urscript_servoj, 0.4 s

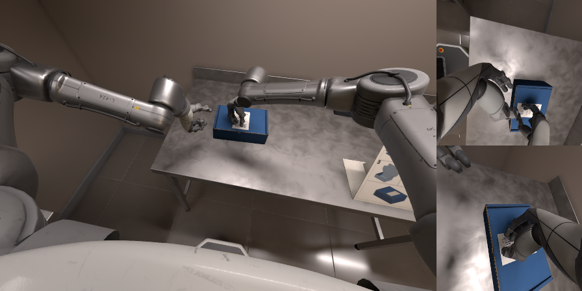R joints 80 27 -92 82 77 -53 27, 677 12 98, -21 -25 -95, 63 70 -33, 24, tips 15 32 134, 26 73 135, 7 70 136, -11 43 72. L joints 73 66 -95 132 44 -53 -129, 596 143 195, 66 -61 -44, 24 -38 89, 48, tips 13 -19 134, 26 -83 135, 7 -83 135, -11 -43 71. Torso joints 788. Base. Camera 127 14 677, 57 10 -81, 17 -99 0
servoj([1.3956, 0.4756, -1.6023, 1.4278, 1.3401, -0.9179, 0.4797]) # right
rq_move(197) # right
set_thumb([0.015, 0.032, 0.134]) # right
set_index([0.026, 0.073, 0.135]) # right
set_middle([0.007, 0.070, 0.136]) # right
set_ring([-0.011, 0.043, 0.072]) # right
servoj([1.2766, 1.1505, -1.6614, 2.3056, 0.7753, -0.9180, -2.2475]) # left
rq_move(137) # left
set_thumb([0.013, -0.019, 0.134]) # left
set_index([0.026, -0.083, 0.135]) # left
set_middle([0.007, -0.083, 0.135]) # left
set_ring([-0.011, -0.043, 0.071]) # left
set_torso([0.788])
set_base([0.000, 0.000, 0.0000])

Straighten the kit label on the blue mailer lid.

servoj([1.3949, 0.4743, -1.6168, 1.4395, 1.3502, -0.9200, 0.4866]) # right
rq_move(190) # right
set_thumb([0.015, 0.031, 0.134]) # right
set_index([0.028, 0.078, 0.137]) # right
set_middle([0.007, 0.070, 0.135]) # right
set_ring([-0.011, 0.043, 0.071]) # right
servoj([1.2798, 1.1507, -1.6608, 2.3059, 0.7797, -0.9191, -2.2484]) # left
rq_move(136) # left
set_thumb([0.014, -0.018, 0.134]) # left
set_torso([0.787])
set_base([0.000, 0.000, -0.0001])
